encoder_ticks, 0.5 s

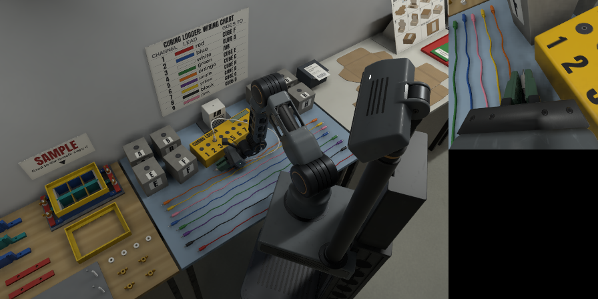R joints 43 57 118 95 59 5, 439 -130 24, 67 55 -50, 64 -77 0, 11. Torso joints 549. Base. Camera 79 667 1242, 24 -57 -78, -94 -34 -4
2534,2701,3392,3131,2723,2107,11,549,0,0,2048

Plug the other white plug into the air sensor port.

2536,2610,3449,3109,2724,2146,0,549,0,0,2048
